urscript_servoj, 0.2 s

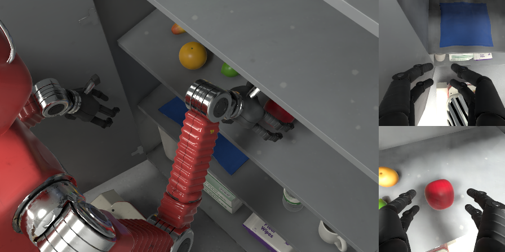R joints 25 2 -16 118 -15 -101 117, 571 -207 830, 62 -20 -76, -31 -95 -1, 100, tips 19 -59 147, 18 58 147, -18 58 147, -18 -57 147. L joints -20 9 -13 130 -4 -72 103, 351 194 635, 51 -3 -86, -5 -100 1, 34, tips 18 25 147, 18 -25 146, -18 -25 146, -18 25 146. Torso joints 358. Camera 30 -637 2071, 27 38 -88, 72 -69 -8
servoj([0.4329, 0.0396, -0.2763, 2.0663, -0.2548, -1.7565, 2.0466]) # right
rq_move(52) # right
set_thumb([0.019, -0.059, 0.147]) # right
set_index([0.018, 0.058, 0.147]) # right
set_middle([-0.018, 0.058, 0.147]) # right
set_ring([-0.018, -0.057, 0.147]) # right
servoj([-0.3574, 0.1583, -0.2267, 2.2757, -0.0775, -1.2624, 1.8061]) # left
rq_move(186) # left
set_thumb([0.018, 0.025, 0.147]) # left
set_index([0.018, -0.025, 0.146]) # left
set_middle([-0.018, -0.025, 0.146]) # left
set_ring([-0.018, 0.025, 0.146]) # left
set_torso([0.358])

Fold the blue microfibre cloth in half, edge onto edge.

servoj([0.3787, 0.0357, -0.3460, 2.1896, -0.3131, -1.7930, 2.0622]) # right
rq_move(51) # right
set_ring([-0.018, -0.058, 0.147]) # right
servoj([-0.3581, 0.1583, -0.2268, 2.2772, -0.0779, -1.2626, 1.8062]) # left
rq_move(185) # left
set_index([0.018, -0.024, 0.147]) # left
set_middle([-0.018, -0.024, 0.147]) # left
set_ring([-0.018, 0.024, 0.147]) # left
